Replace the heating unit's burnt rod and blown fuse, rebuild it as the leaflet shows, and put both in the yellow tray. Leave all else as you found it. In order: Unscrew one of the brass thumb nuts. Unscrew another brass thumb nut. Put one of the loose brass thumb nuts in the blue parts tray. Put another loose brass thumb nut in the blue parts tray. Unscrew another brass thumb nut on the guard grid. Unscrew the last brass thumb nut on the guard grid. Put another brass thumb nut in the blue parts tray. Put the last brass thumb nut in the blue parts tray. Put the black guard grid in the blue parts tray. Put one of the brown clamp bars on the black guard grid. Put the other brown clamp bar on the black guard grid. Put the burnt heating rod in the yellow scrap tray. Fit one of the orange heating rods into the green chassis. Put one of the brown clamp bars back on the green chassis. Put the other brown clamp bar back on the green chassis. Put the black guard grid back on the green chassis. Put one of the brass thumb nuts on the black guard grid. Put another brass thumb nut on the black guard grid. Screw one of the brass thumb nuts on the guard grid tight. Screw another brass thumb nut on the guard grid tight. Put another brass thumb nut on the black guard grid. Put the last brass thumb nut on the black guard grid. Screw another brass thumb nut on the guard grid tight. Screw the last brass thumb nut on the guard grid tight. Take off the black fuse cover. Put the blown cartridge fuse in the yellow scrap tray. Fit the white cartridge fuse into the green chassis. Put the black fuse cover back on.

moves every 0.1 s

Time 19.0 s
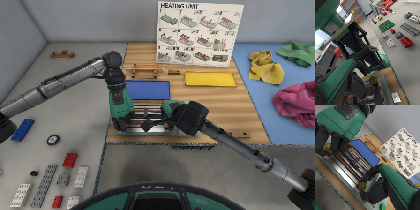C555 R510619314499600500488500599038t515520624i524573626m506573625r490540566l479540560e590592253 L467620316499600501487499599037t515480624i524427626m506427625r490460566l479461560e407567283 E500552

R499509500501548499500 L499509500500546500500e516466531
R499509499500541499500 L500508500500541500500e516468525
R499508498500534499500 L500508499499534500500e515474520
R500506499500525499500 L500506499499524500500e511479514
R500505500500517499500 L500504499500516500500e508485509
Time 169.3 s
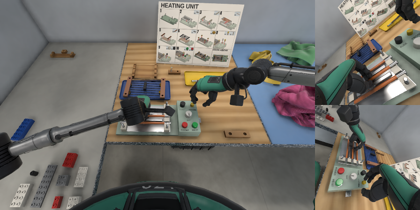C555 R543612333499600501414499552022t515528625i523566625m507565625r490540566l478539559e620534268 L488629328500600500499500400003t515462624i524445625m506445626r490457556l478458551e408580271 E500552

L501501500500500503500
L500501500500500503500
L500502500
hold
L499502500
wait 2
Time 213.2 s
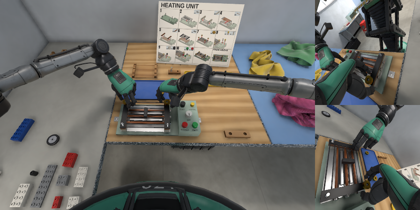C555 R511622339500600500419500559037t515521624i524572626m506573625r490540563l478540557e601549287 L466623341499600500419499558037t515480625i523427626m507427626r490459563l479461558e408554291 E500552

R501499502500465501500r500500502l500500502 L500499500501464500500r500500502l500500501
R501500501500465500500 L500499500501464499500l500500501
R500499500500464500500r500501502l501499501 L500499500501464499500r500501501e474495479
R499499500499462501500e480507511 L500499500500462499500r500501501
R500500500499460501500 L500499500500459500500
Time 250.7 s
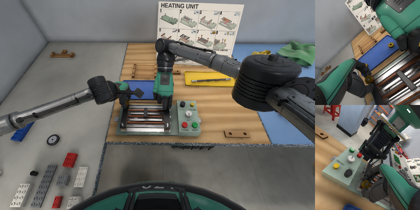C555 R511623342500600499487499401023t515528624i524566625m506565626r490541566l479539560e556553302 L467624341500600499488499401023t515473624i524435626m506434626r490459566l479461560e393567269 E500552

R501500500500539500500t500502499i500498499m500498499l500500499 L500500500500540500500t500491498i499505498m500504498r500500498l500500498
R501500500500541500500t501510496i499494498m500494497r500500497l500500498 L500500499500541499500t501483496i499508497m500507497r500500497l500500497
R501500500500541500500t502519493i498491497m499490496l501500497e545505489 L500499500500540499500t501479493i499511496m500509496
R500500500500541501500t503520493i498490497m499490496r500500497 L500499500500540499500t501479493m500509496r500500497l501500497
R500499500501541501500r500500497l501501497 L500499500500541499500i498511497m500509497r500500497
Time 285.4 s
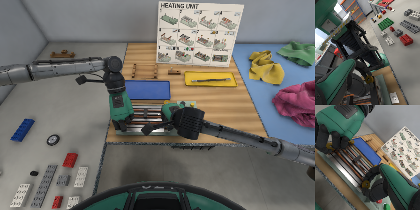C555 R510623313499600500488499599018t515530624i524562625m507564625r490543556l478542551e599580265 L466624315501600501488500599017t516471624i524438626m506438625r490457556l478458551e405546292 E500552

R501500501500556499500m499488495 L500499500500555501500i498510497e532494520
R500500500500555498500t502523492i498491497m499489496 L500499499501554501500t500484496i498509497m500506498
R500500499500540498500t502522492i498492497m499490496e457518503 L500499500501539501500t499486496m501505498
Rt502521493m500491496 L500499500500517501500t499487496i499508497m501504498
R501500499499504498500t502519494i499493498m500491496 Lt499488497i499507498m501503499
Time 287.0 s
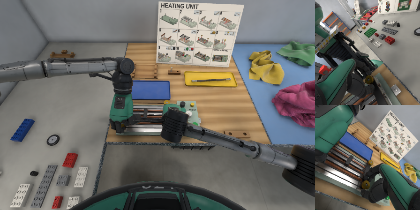C555 R510623314501600501502499600030t516524624i524568625m507569625r490543557l478541552e591585266 L466623315499600501501499600030t515477625i525432626m506432625r490458557l478458552e409546295 E500552

R500499499500444501500t499497500r500498506l501498506 L500500500500444499500t500502500i499495500r500502507l501502505e465501476
R500499500500444501500r500499504l501499503 L499500500500444499500r500500504l500501503
R500499500499445501500l500500503 L499500499500445499500r500500504
R500499500499446502500r500500502l500500502e516463517 L499500500500447499500r500500502l500500502e466495466
R500499500499449502500r500500502e507459526 L500499500500449499500r500500502
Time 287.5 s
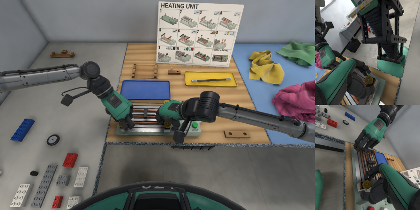C555 R511623313501600500415501553037t515521624i524573625m507573625r490541563l478540557e608565271 L466624316499600500415499552037t515479625i524427626m506427625r490459564l478460557e391545280 E500552

R501498502500454502500r500500502e498464529 L500499500501452500500l500500502
R501498503500457501500r500500502l501500501 L500500499501456500500r500501501
R500499501499460501500 L500500499501460499500r500501501l500500501
R499498500499462501500 L500499499501463499500
R499499500499463501500r500499501 L501499499500464499500r500500501
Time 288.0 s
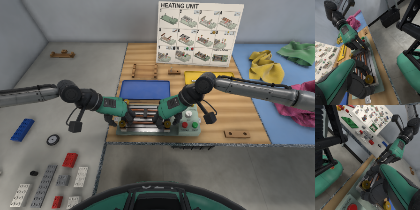C555 R512623315500600500403500476037t515521624i524573625m507573625r490541565l479539559e603556282 L466624315498600499403498474037t515479625i524427626m506427625r490460566l478460559e381541266 E500552

R499499500499464500500 L501499499500465499500l501501501e494508483
R500500500500465500500 L501499499500465500500e495517482
R500499500500464500500 L500500499501463500500e499522484
R500500500500458500500 L500500500501458501500e503527489
R500499501500451499500 L500499501501451501500
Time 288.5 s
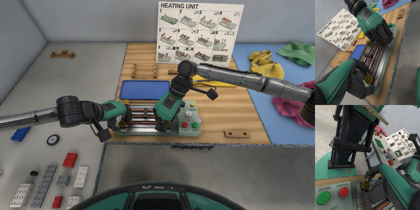C555 R511623315499600500442499418037t515521624i524573625m507573625r490540566l479539559e589558292 L466624315499600498443498418037t515479625i524427626m506427625r490460566l479461560e379550258 E500552

R500500501500447499500e456491523 L500499501501446500500
R499500501500446499500 L500499501501445500500
R500500501500445499500e460488516 L501500501500444501500
R500500500500446499500 L501501500500445501500
R500499500501463499500 L501500499500463501500
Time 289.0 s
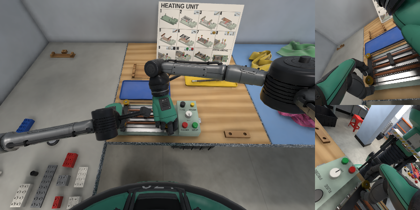C555 R510623316499600499530499404037t515521624i524573625m507573625r490540566l479539559e568553302 L466623315502600499531499405037t515479625i524427626m506427625r490460566l479461560e394570266 E500552

L501499498500485502500
R500500500500497499500 L500500498499497502500
R500500500
L500500500
Rt500502500i500499500m500498500 Lt500498500i500502500m500502500
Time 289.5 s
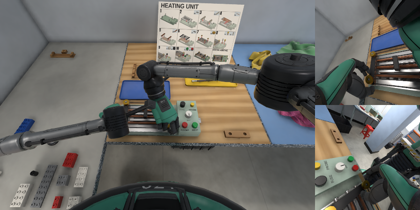C555 R510623316501600499551499414037t515521624i524573625m507573625r490540566l479539559e566553302 L466623315500600499552499414037t515479625i524427626m506427625r490460566l479461560e397573268 E500552

R500500500501501500500t500508500i500493500m500493500 L500500500500501500500t500494500i500508500m500508500
R500500500501502500500t500506500i500495500m500495500 L500500500500502500500i500508500m500511500
R500500500500503500500t501511498i499495499m499495499r500501499l500500499 L500500500500502500500t500495500m500505500
Rt500502500i500498500m500497500r500501500l500500501 L500500499500502500500t500495500i500505500m500504500
R500500500500502500500t500499500i500496500m500495500 L500500499500503500500t500495500
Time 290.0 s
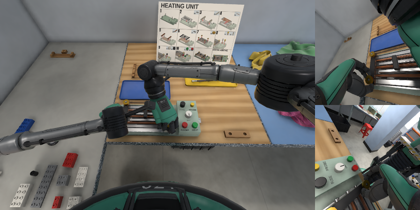C555 R510623316501600499548499412023t515528624i523566625m506566625r490540566l479539559e566553302 L466624315500600499549499413022t515473625i524435626m506435626r490460566l479461560e397573268 E500552

R500499499500504500500r500500501 L500500500500504500500t500492498i499504499m500505499r500500499l500500499
R501499499500521500500t500503499i500499500m500499499 L500500500500520500500t501481493i499509496m500510495r500500497l500500498
R501500500500541500500t501514496i499496498m500495497r500500498l500500498e524505494 L500500500500541500500t502476491i498512496m500512495l501500497e468468485
R500500500500552500500t502523493i499492497m499491496r500500497 L500499500500553500500t502479493i499511497m500510496r500500497
R500500500500555501500t503527490i498489496m499487494l501500497 L501499500500555499500t502473490i498515496m499513495r500500497l501499497
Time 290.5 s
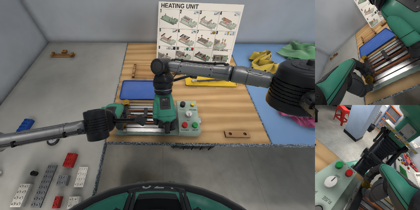C555 R511623316501600499497499400019t515530624i524563624m507564625r490541565l478539558e575555299 L466624315499600499498499400018t516471624i524437625m506438625r490460563l479461557e386562262 E500552

R500499499500553501500t504528489i498488496m499485494r500500497l501501497e543504482 L501499499500553499500i498515495r500500497
R500499499500550501500r500500497 L501499499500551499500t502476491i498513495m500511495r500500497l500500498e486466495
R500499500500545501500r500500497l500500498 L501499499500546499500t502479493i498511496m500509496r500500497l500500498e493468506
R500499500500539501500r500500497l500500498 L501499499499539498500t502482494i498509497m500508497l500500498e498473512
R500499500500535500500t502527489l500500498 L501499499499534499500t502484495i499508497m500507497r500499497l500499498e502478516
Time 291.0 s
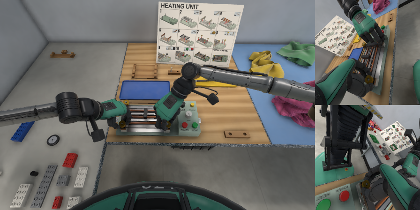C555 R511623315500600499420499440018t516531624i523563624m506564625r490540560l479540555e595556289 L466624315499600499421499439018t515471624i524438625m505439625r491460559l479460553e379545261 E500552

R500499500500533500500r500501497l500501498 L500499499500533500500t502486496i499507498m501505498
R499499500501533501500 L500499499500534500500t502486496r499499498l500499499
R500500500501534500500r500501498l500501498 L500499499500535500500t501485496m500506498r499499499l500499499
R500500500500535500500 L500499499499535499500t502483495i498509497m499508497
R499500499500538500500e515503483 L500499499499539499500r500498499l500499499e514504522
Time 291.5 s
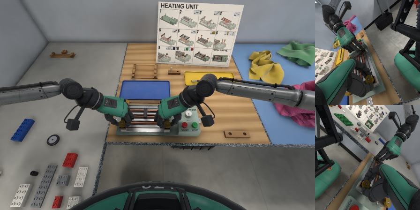C555 R512623315500600500400500499018t516531624i523563624m506563625r490541557l478541552e606554281 L466624316499600500400499498018t515471624i524437625m506438625r490459557l478459551e383542270 E500552

R499500499500542500500r500501499e511519477 L500500499500543500500
R499500499500546500500e504536470 L501500499500546500500t501488497i500507498m501505498
R499500499500550500500e495543470 L500499499499549500500t501487497
R499500500500553500500 L500499500500552500500t501483495i499509497m500506497
R500500500501555500500 L500500500500554500500t501482494m500507497
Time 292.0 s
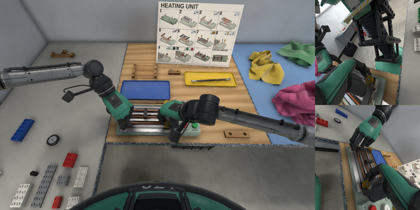C555 R511623314499600500436500577018t515531624i523562624m506564625r490542556l478541551e606571267 L466624316500600501435500576018t516471624i524437625m506439625r490457556l478458551e396545285 E500552

R500500500501556499500 L499499499500555501500e536498529
R500500501500556499500t502526490r499501499 L499499499500555501500t501483495
R500500501500556499500 L499500500500555501500t501482494
R500499500500556498500e442531503 L499499500501555501500e529494517
R500499500499546498500t502526490i499491497m500488495 L499499500501545501500
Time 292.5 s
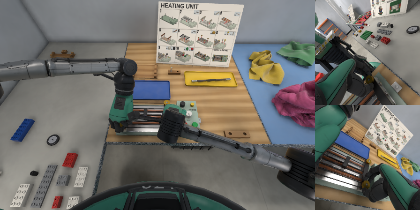C555 R510623314499600501534499594018t514530624i523562624m506563625r490543556l478542551e583590266 L467624315501600500533499595018t515471624i524437625m506439625r490457556l478458551e414544298 E500552

R500499500499524498500 L499499500500524501500
Rt503524491m500488495 Lt501484496i499508498m499506498
Rt504523492i498492498m499488495 L500499500t502485496i499507498m499505498
Rt504522492i498493498m499489495 Lt502483495m500506497
Rt502513497i499496499m500494498 L500499500501499500500t501491498i499504499m500503499
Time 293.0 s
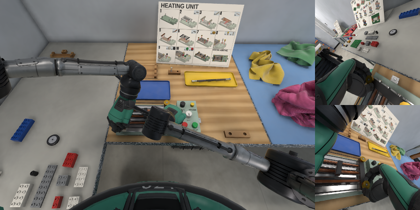C555 R509623314500600501553499585018t514530624i524562625m506563625r490543556l478542551e576592266 L467624315500600500552500586018t515471624i524437625m506439625r490457556l478458551e417543299 E500552

R500500500499499500500t500501500i500499500m501499500 L500500500501498500500t500499500i500501500m500501500
R500500500499497500500t500499500i500501500m501501500 L500500500500497500500t500501500i500499500m500499500
R500500499500496499500i500502500m500502500 L500499500500496500500t500501500i500499500m500498500
R500501499500486499500t500499499i500502499m500502499 L500500500500486500500t500502500i500498500m500498500
R501501500499466500500t500498500i500503500m500502500e537483501 L500500500500466500500t500502500i500497500m500497500e486503493
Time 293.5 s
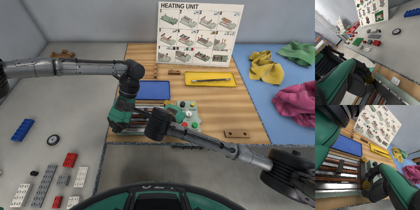C555 R509623314501600501543499590023t514527624i524564624m507566625r490543556l478542551e579591266 L467624315500600501542499591023t515474625i524435626m506436625r490457556l478458551e415544298 E500552

R501500500499451500500t500492500i500508500m500507500r500499502l500499502 L501500500500451500500t500508500i500492500m500491500r500501502l500501501
R502499499500445500500t501492500i500507501r500498506l500499503 L501500500500446500500t500506500r500502506l501502505
R501500498500444501500t501495500i500505501r500499505e549462500 L500500500500444499500t500503500r500501505l500501504e465502477
R500500499499444501500t501499500i500502501r500499503l501499505 L499499499500444499500r500501503l501502504
R500499499499446501500i500501500r500500502 L499499500500446500500r500500502l501502503
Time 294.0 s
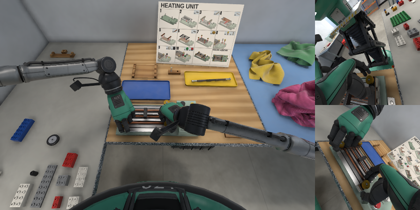C555 R511623314501600500448500586038t514519624i524572625m507573625r490541561l478540555e604574267 L467624315499600500447499585037t515480625i524428626m506428625r490459561l478460555e399545288 E500552

R500499500500450501500r500500502l501499504 L499500500500450499500r500500502e467496469
R501500501500453501500t500501500r500500502e509469517 L499500500501453499500r500500502l500500502
R501499501499454501500r500500502 L500499499501454500500r500500502
R502499502499454501500r500500502l500500501 L500499499501454500500r500500502l500500501
R500499501499456501500 L500500499501457499500r500500502l500500501
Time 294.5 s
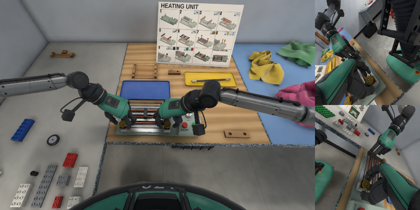C555 R512623314500600501401500513037t515521624i524572625m507573625r490541564l479539559e607561275 L466624316498600500401498511037t515479625i524427626m506427625r490459564l479461558e385543272 E500552

R499498500499461501500 L500500499501461499500
R499499500499464501500r500499501 L500499500500464499500r500501501l500499501
R500500500499465501500 L501499499500466499500
R500500500500466500500 L501500499500466500500e494511484
R499499500500466500500 L501500499501466500500e496519483
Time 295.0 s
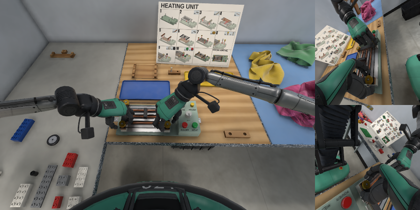C555 R511623315499600500415499447037t515521624i524572625m507573625r490540566l478539560e597562285 L466624315499600499416498446037t515479625i524427626m506427625r490460566l479461560e379543263 E500552

R499499500500463499500 L500500500501463500500e499524485
R500499500500457499500 L500499500500456500500e504528491
R500500500500450499500e460492524 L500500500500450500500
R499500501500447500500e457487524 L500499501501446501500
R500500501500445499500 L500499501501444501500
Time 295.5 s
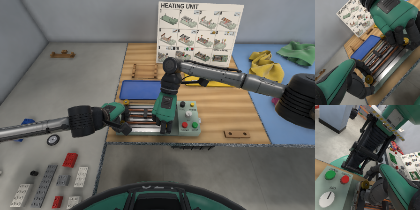C555 R511623316499600499484499401037t515521624i524572625m507573625r490540566l478539560e578559297 L466624315501600498485499401037t515479625i524427626m506427625r490460566l479461560e383557261 E500552

R501500500500445499500 L500499500501444501500
R500499500500450499500e469482514 L500500499500450502500
R500499500501470499500 L501500498499470502500
hold
R500500500500499499500 L500500499500498501500
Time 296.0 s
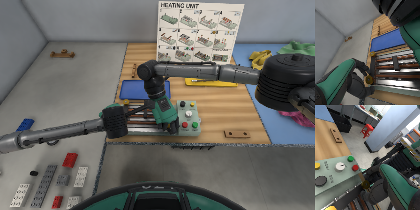C555 R510622316500600499550499414037t515521624i524572625m507573625r490540566l478539560e566553302 L466623315501600500551499414037t515479625i524427626m506427625r490460566l479461560e397572268 E500552

hold
hold
R500501499500501500500t500503500i500497500m500497500 L500500500499501500500t500496500i500504500m500504500
R500501499500502500500t500508500i500492500m500491500 L501500500499502500500t500494500i500506500m500505500
R501501499500503500500t500502500i499499500m500499500 L500500500500503500500i500506500m500505500
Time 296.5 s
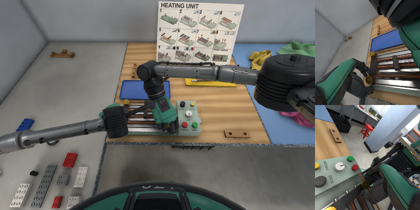C555 R510623316501600499549499413031t515524624i524569625m507569625r490540566l478539560e566553302 L466623315501600499551499414030t515476625i524431626m506431625r490460566l479461560e397572268 E500552

Rt501512498i499495499m500495498r500500498l501500499 L500500500500503500500t500495500i500506500m500505500
R500500500500502500500t500502500i500497500m500496500r501500500l501500500 L500499500500502500500t500495500i500505500m500505500
R500499500500506500500t500498500m500496500r500500501 L500499500500506500500t500498500i500501500m500502500
R500499499500525500500i500497501m500497501r500500501e514501497 L500500500500525500500t500492498i499504499m500503499r500500499l500500499
R500500499501544500500t501507498i499498499m500498499 L500500500500544500500t501482494i499509497m500507496r500500497l500500497
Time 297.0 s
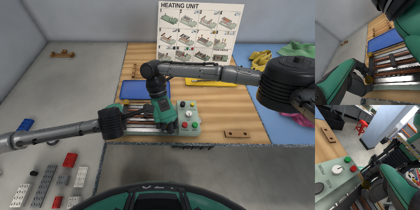C555 R510623315501600499532499405024t515525624i524564625m507564625r490540566l479539560e569554301 L466624315500600499533499406021t516472625i524436626m506436625r490460566l478461559e393568266 E500552

R501500500500553500500t502521495i499493498m499492497r500500497l500500498 L499500500500553500500t502473490i498513496m500512495l501500497e465459478
R500499501500555501500t503530490i498488495m499487494l500500497 L499500500500555499500t502472489i498514495m500512495r500500497
R500499500500553501500t504529490i498487496r500500497 L499500500500553499500t502471488i498515494m499514494r500500497l501499498
R501499499500550501500t505528490i498485495m500487495r500500497l501500497e542502480 L500500500500550499500t501472489i498514495m499513495l501499498e487468497
R501499499500544501500t505528489r500500497 L500500500500544499500t501473490r500500497l500500498e494469508
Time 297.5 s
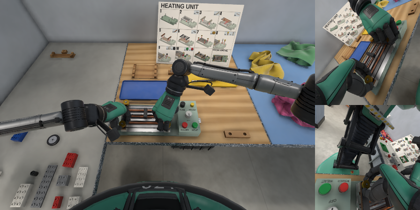C555 R511623316500600500439500420017t513530624i523563625m506562624r490540562l479539556e589557293 L466624315498600499440498420016t516469624i524439625m505437625r490460561l479460555e380550259 E500552

R500499500500538501500r500500497l501501498 L499499501500538499500t501475490i498512496m500512495r500500497l500500498e498473512
R500499499500535501500t506526490i498487495m499488494r500500497l500500498 L499499501500534499500t501477492i498510497m500511496l500500498e503477516
R500499499500534501500t506523492i498488496m499489495l500500498 L499500501500533499500t500481493i498509497m500509496r500499498l500499498
R500499499500534500500t506521493i498489497m499490496r500501498l500500498 L499500501500534500500t500483495i498508498m500508497l500499498
R500500499500534500500t505519494i498490497m499492497r500501498l500501498 L499500501500535500500t499485495i499507498m500507497r499499498
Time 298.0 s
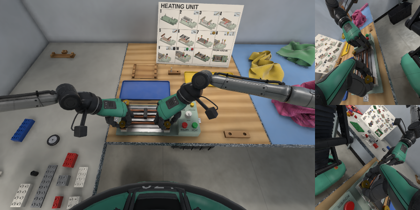C555 R511623315499600500405499470017t513530624i524563625m507562625r490540559l479540553e603556283 L466624315499600500405499468017t516470624i524438625m506437625r491460558l479459552e381541267 E500552

R500500499500536500500t505517495i498491497m499493497 L500500501500536499500r499499499l500499499
R500500498500540500500t505515495r500501499l500501499e515512477 L500499501499541499500
R499500498500544500500i498491497m500494497l500501499e510529470 L501499501499545500500t499482494i498509497m500508497r500498499e521505530
R500500498501548500500t505517495m500493497r499502499e502540467 L501499501500549500500t500479493i498511496m500511496
R500500498501551500500t505523492i498488496m500491496 L501499501500551500500t500477492
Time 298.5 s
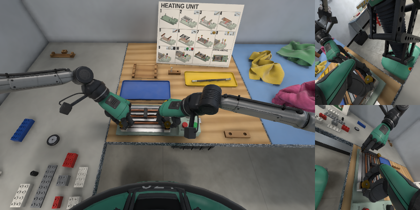C555 R511623314500600500414500551018t514530624i524563625m506562624r490542556l478541551e609565270 L466624315499600501414499550017t516470624i524438625m506436625r490457556l478458551e390543279 E500552

R500500499501554500500t506527490i498486495m500488495 L501499500500553500500i498511496
R499500500501556500500i498485495 L502499500499555500500e539502533
R499500500501556500500 L502499500499556501500
R500500500501556499500m499490496 L502499500500556501500t499478492i498510497e538496526
R499500500501556499500t506525491i497487496 L502499500500556501500
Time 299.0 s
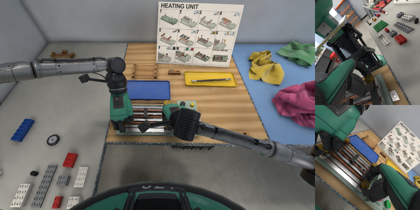C555 R511623314499600500499500600017t515530624i524563625m506561624r490542556l478541551e593584265 L466624316500600501497499600017t516470624i524438625m506437625r490457556l478458551e409544295 E500552

R499500500501555499500t505523492i497488496m499492497 L502499499500556501500t499479493i499509497m500509496
R499499500500539499500t505521493i498489497m500494498 L502499499499540501500t498480493e521494511
R499499500500517499500t504520494i499490497m500495498 L502499499499517501500t498481494i499508498m500508497
Rt504518494i499491497 Lt498482494i498507498
Rt504516495m500496498 L501499498500501500500t499483495
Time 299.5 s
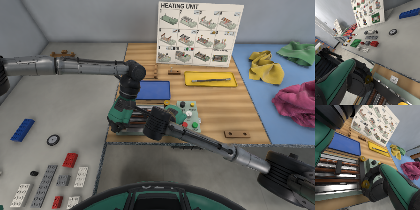C555 R510623314500600501552499585018t515530624i524563625m505561625r490542556l478541551e577593265 L466624316500600501551499586017t516470624i524438625m506436625r490457556l478458551e417542299 E500552

Rt504515495i499492497 Lt498484495m499508497
Rt504514496 Lt499486496i499506498m500507498
Rt502507498i499496499m500498499 L502499499500499500500t499493498i500503499m500503499
R500500500500499500500t500500501i499500500m500500501 L502499498500498500500t501500500i500499500m501500500
R500500500500497500500t500499500i500501500m500501500 L501500498499497500500t500501500i500499500m500499500
